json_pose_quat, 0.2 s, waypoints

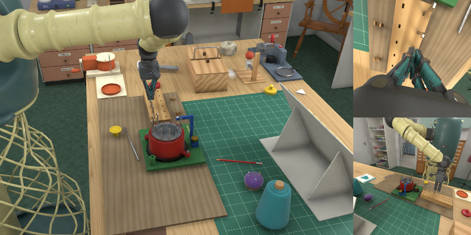R 613 -27 105, 0 0 -100, -98 18 0, 2. Base. Camera 218 -1276 919, 31 75 -58, 92 -38 0
{"arm": {"position": [0.613, -0.027, 0.105], "rotation": [0.000, 0.641, -0.768, -0.001], "gripper": 0.002}, "base": [0.000, 0.000, 0.000]}

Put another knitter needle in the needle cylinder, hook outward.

{"arm": {"position": [0.613, -0.027, 0.135], "gripper": 0.000}, "base": [0.001, 0.000, 0.000]}
